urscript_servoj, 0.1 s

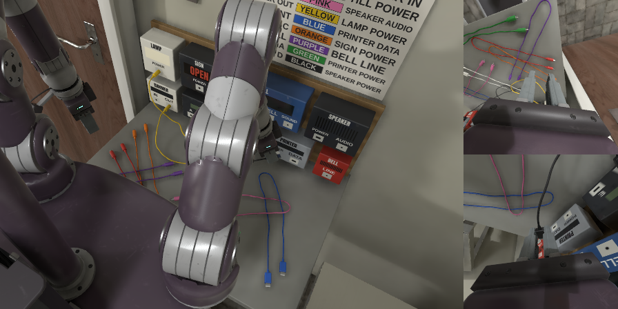R joints -15 44 -3 120 -69 21 127, 470 -157 156, 26 -27 -93, 73 69 0, 16. L joints 31 3 26 138 34 12 -90, 272 287 207, 12 -6 -99, 43 90 0, 25. Torso joints 777. Base. Camera -130 -312 896, 57 26 -78, 48 -87 6
servoj([-0.2575, 0.7752, -0.0492, 2.0870, -1.2016, 0.3617, 2.2197]) # right
rq_move(212) # right
servoj([0.5455, 0.0438, 0.4455, 2.4000, 0.5906, 0.2105, -1.5627]) # left
rq_move(188) # left
set_torso([0.777])
set_base([0.000, 0.000, 0.0000])

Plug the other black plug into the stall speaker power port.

servoj([-0.1339, 0.6760, 0.0014, 2.1440, -1.5312, 0.2436, 2.1900]) # right
rq_move(255) # right
servoj([0.5447, 0.0430, 0.4459, 2.4008, 0.5910, 0.2091, -1.5625]) # left
set_base([0.000, 0.000, 0.0002])
